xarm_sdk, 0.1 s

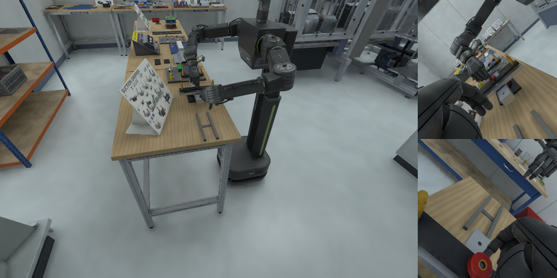R 446 49 1009, -2 2 -100, 0 100 2, 14, tips 6 22 103, 13 59 105, 5 37 58, -8 34 53, -18 34 48. L 446 356 1069, -1 -34 -94, -1 94 -34, 52, tips 13 -7 105, 20 -71 106, 6 -72 105, -9 -34 55, -18 -33 50. Base. Camera 655 1177 1595, -19 -71 -67, -97 24 2
right.set_servo_cartesian([446.5, 48.5, 1009.1, 179.1, -1.1, -179.7])
right.set_gripper_position(145)
right.move_thumb(6.2, 21.8, 103.0)
right.move_index(13.2, 58.9, 105.0)
right.move_middle(5.4, 37.4, 57.9)
right.move_ring(-8.4, 33.9, 52.7)
right.move_little(-18.1, 34.0, 47.5)
left.set_servo_cartesian([446.2, 355.6, 1069.5, -160.1, -0.4, -179.8])
left.set_gripper_position(548)
left.move_thumb(12.6, -7.0, 104.7)
left.move_index(19.7, -71.4, 105.6)
left.move_middle(5.8, -71.7, 105.4)
left.move_ring(-8.8, -34.2, 55.5)
left.move_little(-17.6, -33.0, 49.8)
base.move(0.0, 0.0, 0.0)

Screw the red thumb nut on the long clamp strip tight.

right.set_servo_cartesian([444.2, 47.7, 1009.8, 179.2, -1.1, -179.9])
right.set_gripper_position(229)
right.move_thumb(14.0, 15.2, 104.0)
right.move_index(11.2, 64.0, 105.0)
right.move_middle(5.4, 37.4, 57.2)
right.move_ring(-8.4, 33.9, 52.3)
right.move_little(-18.0, 34.0, 47.6)
left.set_servo_cartesian([444.9, 355.1, 1070.2, -160.1, -0.4, -179.8])
left.set_gripper_position(550)
left.move_thumb(12.7, -6.6, 104.7)
left.move_index(19.7, -71.6, 105.6)
left.move_middle(5.8, -71.8, 105.4)
left.move_little(-17.4, -33.0, 49.8)
